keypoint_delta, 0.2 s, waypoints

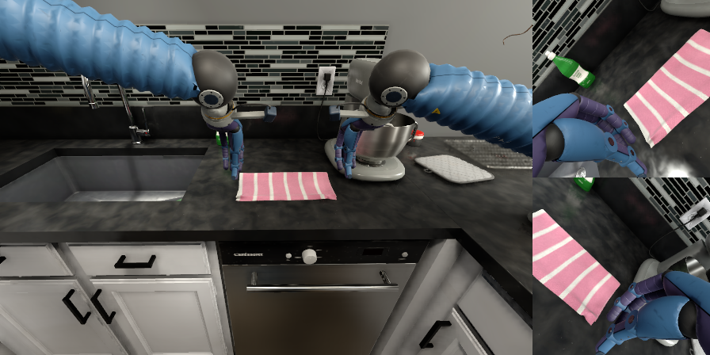R 198 268 490, 0 100 -4, -2 4 100, 25, tips 15 21 145, 23 61 142, 6 61 142, -10 62 138. L -76 269 484, 0 100 -5, 2 -5 -100, 24, tips 15 -22 145, 23 -61 142, 6 -61 142, -10 -61 137. Camera 1314, 0 51 86, 100 0 0

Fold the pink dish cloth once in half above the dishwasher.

done
